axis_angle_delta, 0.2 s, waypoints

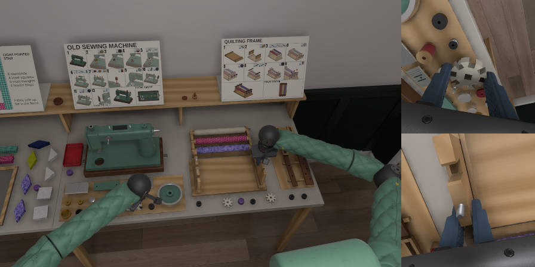R 745 -116 106, -1 0 -100, 0 100 0, 12. L 577 459 126, 13 17 -98, -79 62 0, 44. Base. Camera -58 310 1391, 61 -10 -78, -11 -99 4

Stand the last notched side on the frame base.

right position: 0.0 -0.1 -0.2; rotation: -0.35 -0.93 0.07 0.1; gripper: 0.0
left position: 0.0 0.0 0.0; gripper: 3.4
base: 0.0 0.0 0.0
